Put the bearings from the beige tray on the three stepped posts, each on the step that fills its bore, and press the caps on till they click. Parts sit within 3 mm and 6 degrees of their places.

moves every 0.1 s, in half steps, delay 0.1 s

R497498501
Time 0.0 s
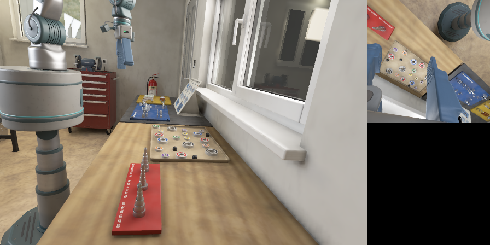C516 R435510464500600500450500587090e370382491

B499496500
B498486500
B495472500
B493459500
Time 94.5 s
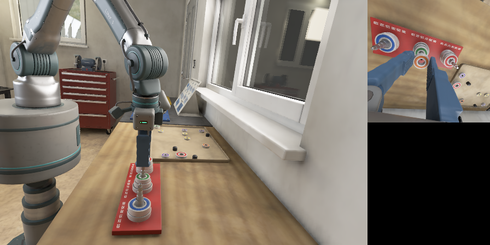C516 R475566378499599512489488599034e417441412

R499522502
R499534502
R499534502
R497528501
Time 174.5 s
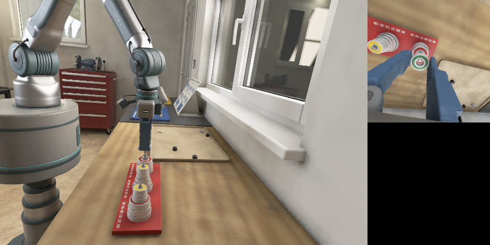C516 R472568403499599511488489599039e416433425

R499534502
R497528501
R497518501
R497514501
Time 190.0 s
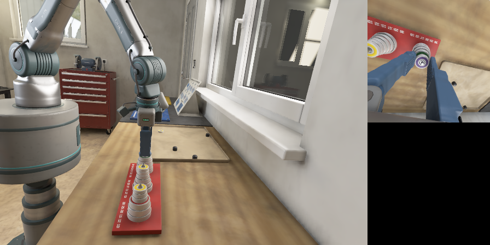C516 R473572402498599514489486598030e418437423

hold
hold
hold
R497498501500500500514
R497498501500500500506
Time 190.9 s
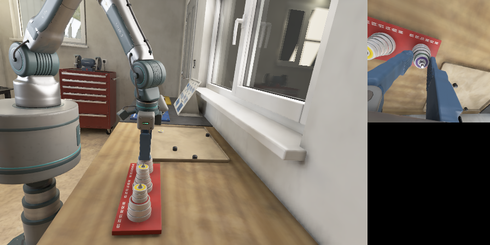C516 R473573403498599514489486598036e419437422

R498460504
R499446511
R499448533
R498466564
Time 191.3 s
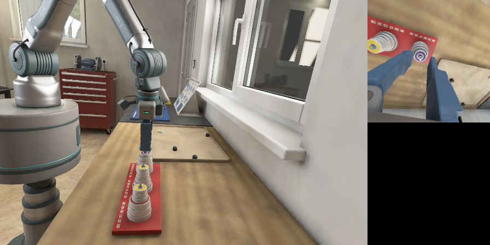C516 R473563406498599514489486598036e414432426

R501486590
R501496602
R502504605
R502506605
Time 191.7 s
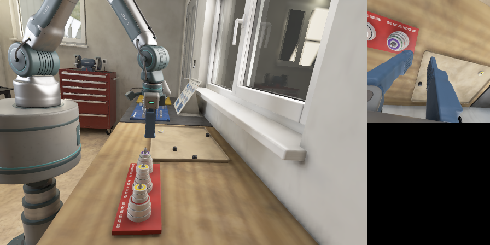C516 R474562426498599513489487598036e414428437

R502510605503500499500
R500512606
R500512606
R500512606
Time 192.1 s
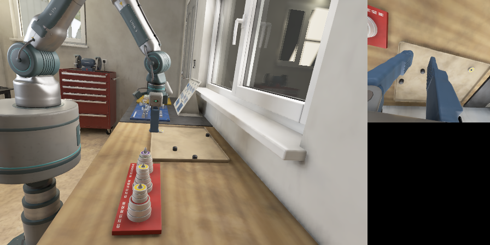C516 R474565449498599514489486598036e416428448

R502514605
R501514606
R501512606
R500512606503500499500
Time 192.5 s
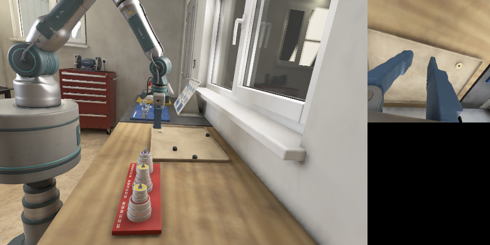C516 R475569472498599513489486598036e418430460

R502514605
R502514605
R502514605
R501516602503500499500
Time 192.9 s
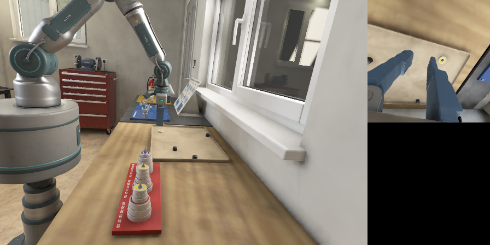C516 R476572494498599514489486598036e420433472

R502524589
R500536565
R500538538
R500528518
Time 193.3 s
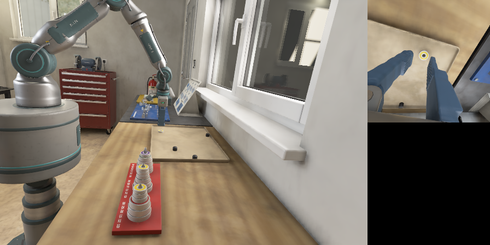C516 R476579509498599514489486598036e424439481

R500516504
hold
R498500499
hold
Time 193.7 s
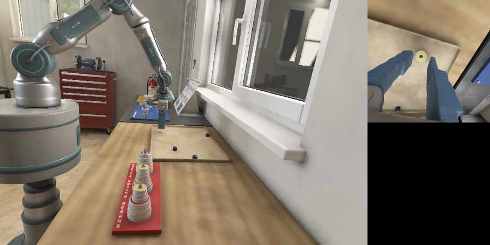C516 R476582510498599515488485598036e425441482

hold
hold
hold
R498498499
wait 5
R498506499
R498518499
R498526499
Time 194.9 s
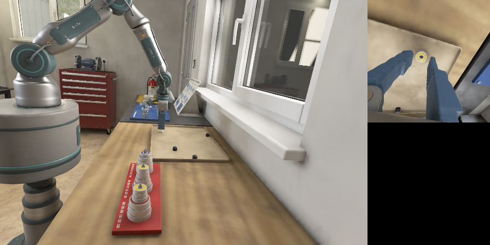C516 R476584510498599515489485598036e426442482

R498528499
R497522501
R497512501
R498504499
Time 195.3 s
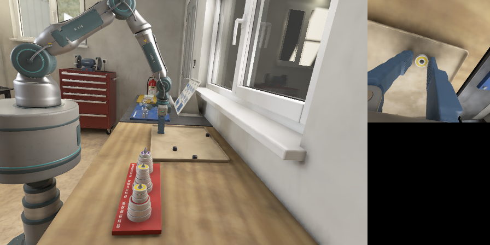C516 R476589510498599515488485598036e429445483

hold
hold
R497502501
R497502501502500501465
hold
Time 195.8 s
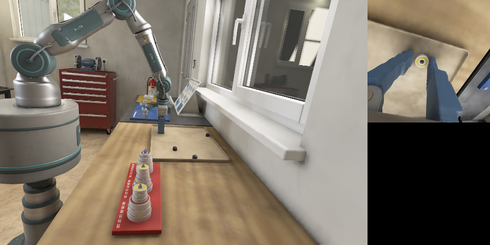C516 R476589510498599515488485598036e429445483

hold
hold
hold
hold
R497498501
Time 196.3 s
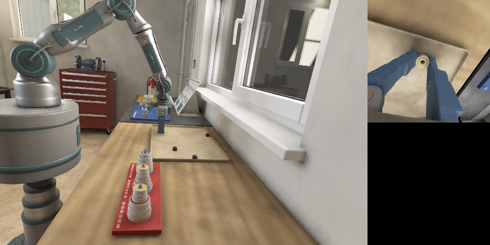C516 R476589510498599515489485598028e429446483

R497484501
R497466496
R497442485
R497426467
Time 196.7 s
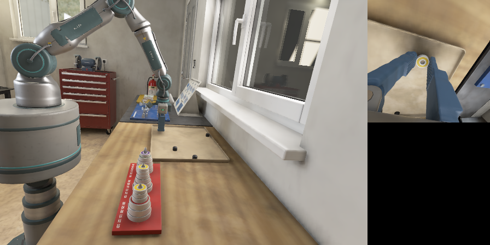C516 R476583509498599515488485598028e426441481

R496436437
R497458411
R496474394
R496478390
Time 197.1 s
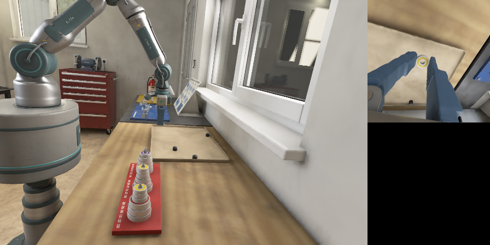C516 R476573491498599516488484598028e421433469

R494480389
R494480389
R494482389
R496482390
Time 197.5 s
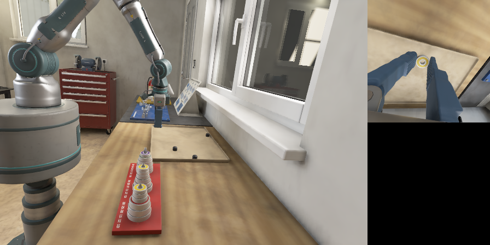C516 R475569467498599516488484598028e418430456

R493482391
R493480391
R494480389
R496480390
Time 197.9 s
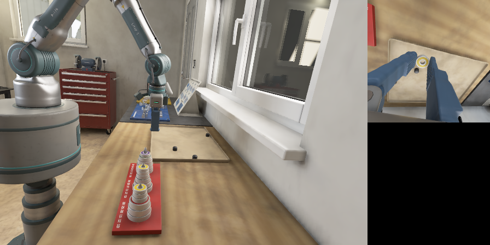C516 R474565444498599516489484598028e416429444

R496482390
R496486390
R494490389
R494494393
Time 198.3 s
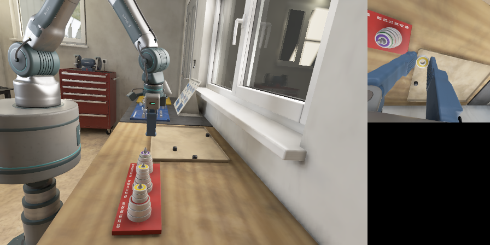C516 R473562420498599516489484598028e414430433

R494498407
R495504426
R496508451
R498512474498500499500
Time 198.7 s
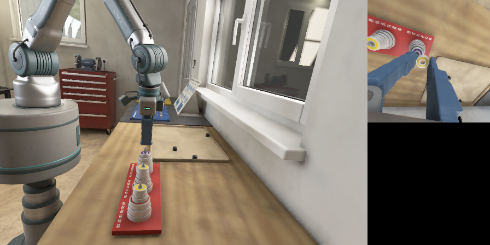C516 R473563403498599516489484598028e415433424

R497508492
hold
hold
hold
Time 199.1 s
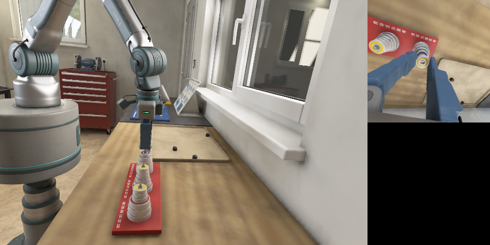C516 R473565402498599515489485598028e415434424

hold
hold
hold
R497496501
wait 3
R497500501
R496504503
R498508504
R499508502
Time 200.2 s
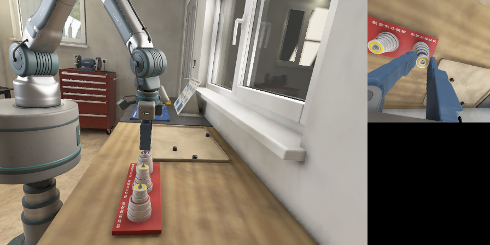C516 R473566402498599515489484598028e416434423

R498508499
R496508500
R497508501
R497508501
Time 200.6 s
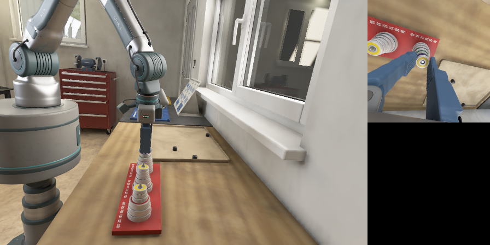C516 R473569402498599515489484598028e417435423

R497508501
R497510501
R497506501
hold
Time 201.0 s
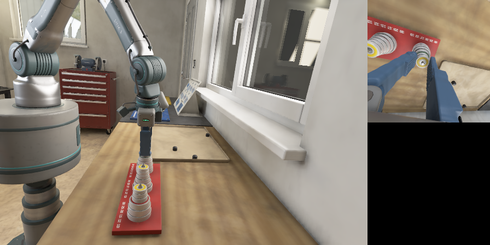C516 R473571402498599515489484598028e418437422

hold
R497498501500500500515
R497498501500500500506
hold
hold
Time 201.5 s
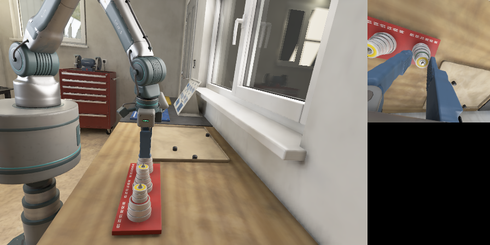C516 R473571402498599515489484598038e418437422

hold
hold
R497490501
R497476501
R502462510
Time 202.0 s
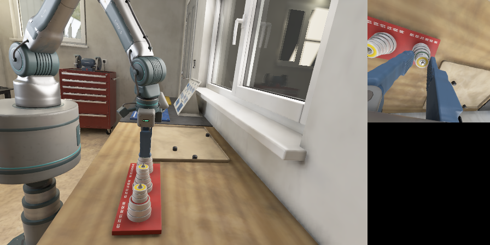C516 R473570402498599515489484598034e417435423

R510454525498500499500
R521462551
R534480578496500500500
R544498594496500500500
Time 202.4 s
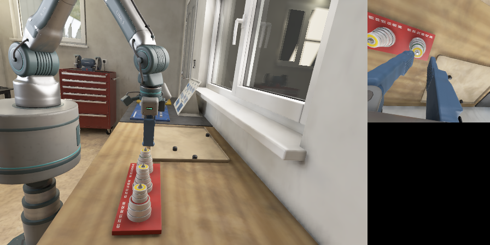C516 R476562410498599514489486598034e416432430

R545510600496500500500
R544522599496500498500
R542528598495500497500
R541534595495500497500
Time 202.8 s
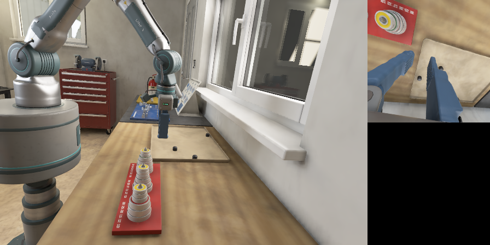C516 R487566431498600510489490599034e423435442

R540538593496500498500
R536544579498500499500
R525548560499500497500
R515544537499500497500
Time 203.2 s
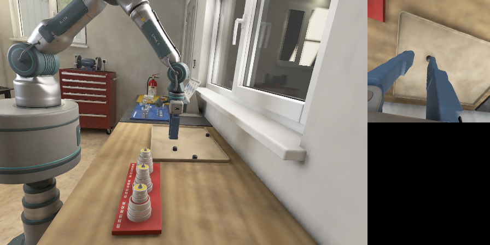C516 R495575450498600506489494599034e431443451

R505532516
R500518504
hold
R497500501
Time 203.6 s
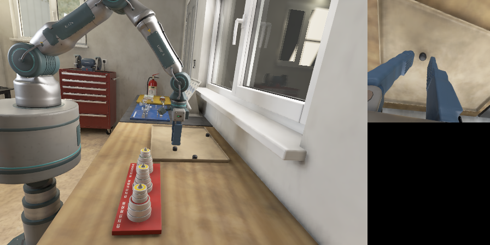C516 R497582453499600506489494599034e434446452

hold
hold
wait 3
R498506499500500500493
R498516499
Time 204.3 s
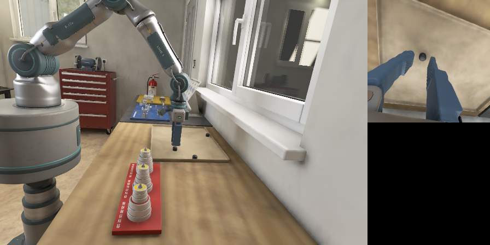C516 R497582453499600506489494599032e435447452

R498526499
R498528499
R498522499
R498512499
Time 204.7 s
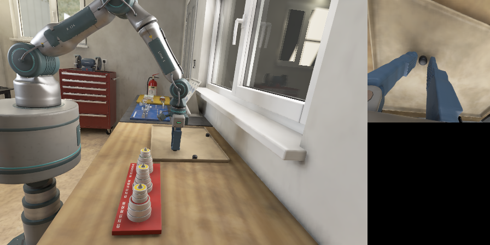C516 R497588453499600506488494599027e437450452

hold
hold
hold
R497484501
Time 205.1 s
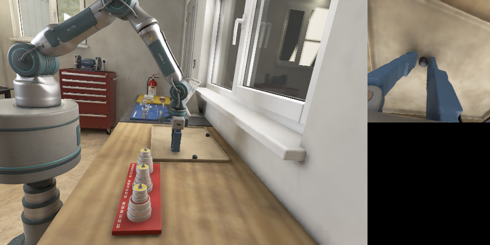C516 R497589453499600506489494599027e438451452

R497470501
R496456498
R493450492
R484460469
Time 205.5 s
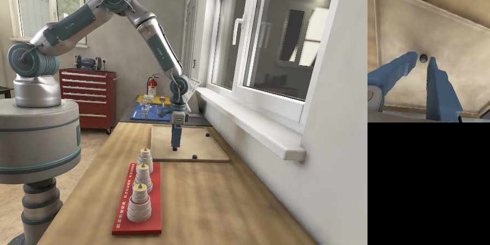C516 R497581452499600506489494599027e434446452

R475478449
R472494441
R474504446
R482512466
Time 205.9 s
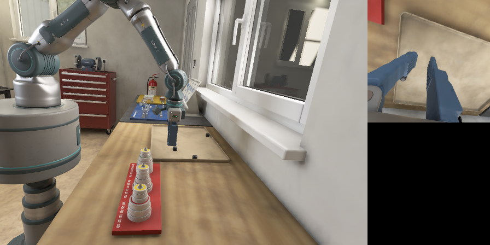C516 R491579440499600506489494599027e431443445

R489514486
R495508497
hold
hold
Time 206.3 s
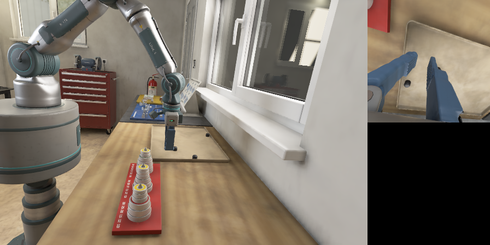C516 R490582438499600506489494599027e432444444

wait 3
R500488504
R504478513
R514478534
R524484553
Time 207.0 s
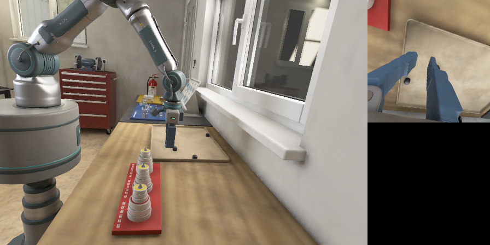C516 R492579442499600506489494599027e431442446

R524498558
R520510549
R512514529
R505512512
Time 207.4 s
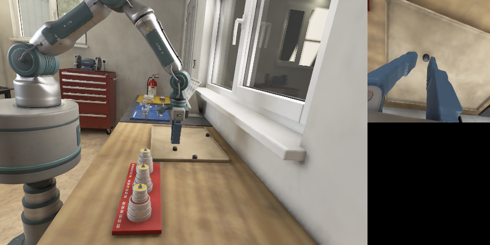C516 R497580451499600506489494599027e434446452

R498506504
hold
hold
hold
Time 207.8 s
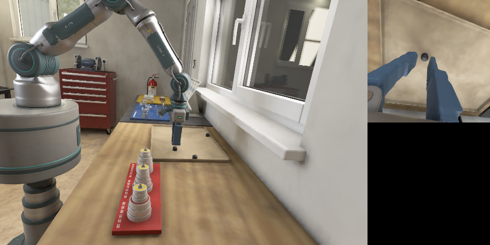C516 R497582452499600506489494599027e434446452

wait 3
R498508504
R497518505
R495526504
R496526503
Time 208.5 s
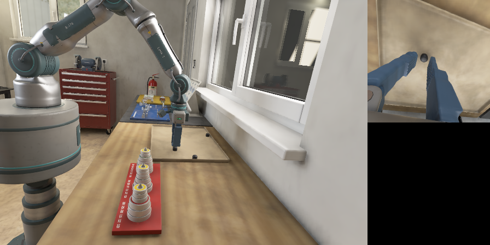C516 R497584452499600506489494599027e436448452

R497522501
R498512499
R497504501
hold
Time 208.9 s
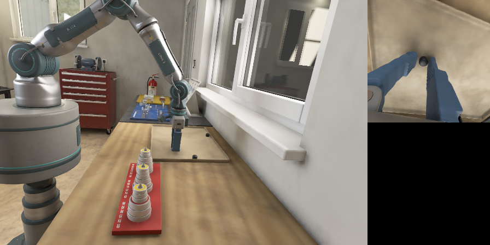C516 R497589452499600506488494599027e438451452

R497498501
hold
R498496499500500500473
R497496501
hold
R497498501
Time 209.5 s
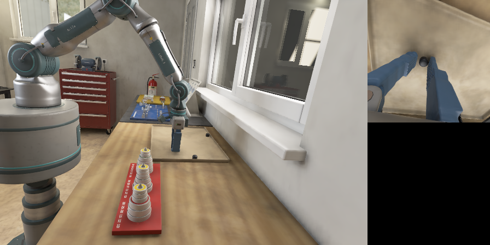C516 R497589453499600506489494599019e438451452

hold
hold
R497496501
R497482501
R496464498
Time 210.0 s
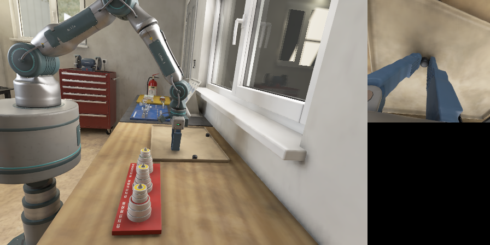C516 R497588453499600506489494599018e437450452

R492438489
R486420475
R473424448502500501500
R462440424504500502500
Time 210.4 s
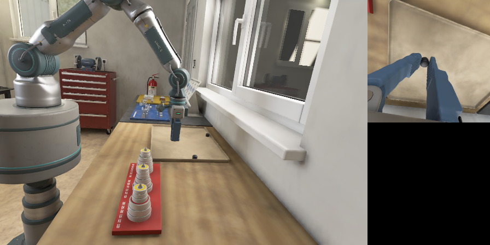C516 R494574447500600506489494599018e429440449

R458452411504500500500
R455458407
R454464406502500501500
R454470406
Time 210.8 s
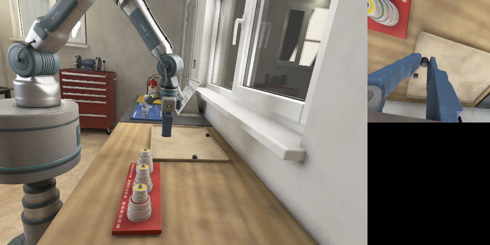C516 R485565427500600510488490599018e420433438

R452480406501500503500
R454488406502500501500
R460498416502500501500
R467504433
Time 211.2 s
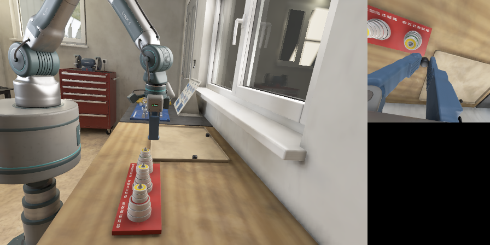C516 R476562407499599512488488599018e415432428

R478510459
R488512480
R494508495
hold
